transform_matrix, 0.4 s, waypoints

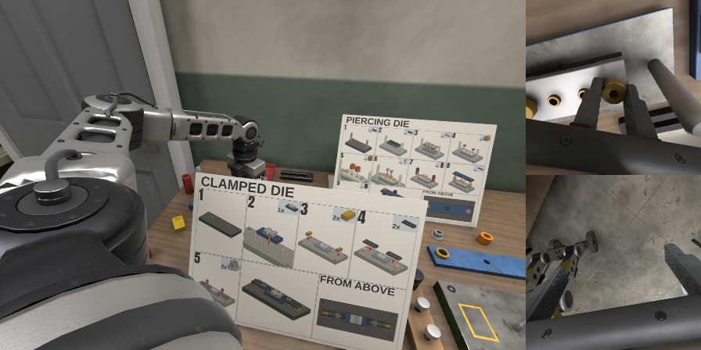R 305 -462 369, 0 0 -100, 0 -100 0, 110. L 394 530 70, 0 0 -100, 19 -98 0, 25. Base. Head 52 36. Camera 94 69 524, 50 64 -58, 79 -62 0
right matrix: 1.000 0.000 0.001 0.305 0.000 -1.000 0.000 -0.462 0.001 0.000 -1.000 0.369; gripper: 0.110
left matrix: 0.982 0.190 -0.003 0.394 0.190 -0.982 -0.001 0.530 -0.003 0.001 -1.000 0.070; gripper: 0.025
base: 0.000 0.000 0.000
head: 0.904 0.621

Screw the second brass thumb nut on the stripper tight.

right matrix: 1.000 0.000 0.000 0.305 0.000 -1.000 0.000 -0.461 0.000 0.000 -1.000 0.369
left matrix: 0.771 -0.637 -0.003 0.397 -0.637 -0.771 0.002 0.531 -0.004 0.000 -1.000 0.070; gripper: 0.000
head: 0.888 0.618
